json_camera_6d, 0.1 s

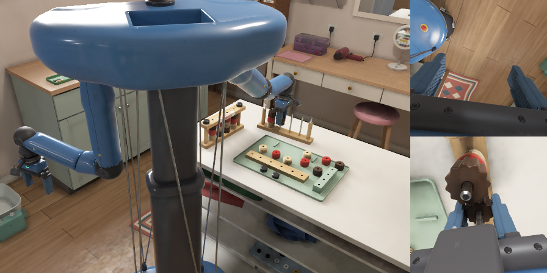R 388 -82 1879, -2 86 51, 58 -41 70, 39. L -638 192 1407, -2 85 52, -90 -23 36, 94. Base. Camera 1768, 2 -85 -52
{"right": {"position": [0.388, -0.082, 1.879], "rotation": [-0.814, -0.310, 0.490, 0.580, -0.410, 0.704], "gripper": 0.039}, "left": {"position": [-0.638, 0.192, 1.407], "rotation": [-0.426, 0.465, -0.776, -0.905, -0.234, 0.356], "gripper": 0.094}, "base": [0.000, 0.000, 0.000]}

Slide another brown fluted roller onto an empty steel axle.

{"right": {"position": [0.388, -0.080, 1.880], "rotation": [-0.814, -0.312, 0.489, 0.580, -0.411, 0.704], "gripper": 0.029}, "left": {"position": [-0.639, 0.192, 1.407], "rotation": [-0.426, 0.465, -0.776, -0.905, -0.234, 0.356], "gripper": 0.094}, "base": [0.000, 0.000, 0.000]}
